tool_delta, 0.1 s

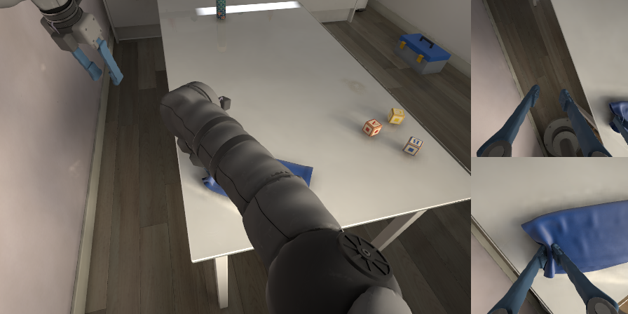R -37 531 412, 12 96 25, 96 -5 -28, 6. L -315 384 592, 8 96 27, 96 0 -28, 44. Camera 1290, 2 76 65, 100 -2 0

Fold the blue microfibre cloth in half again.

R502505490503500501499 L500500500
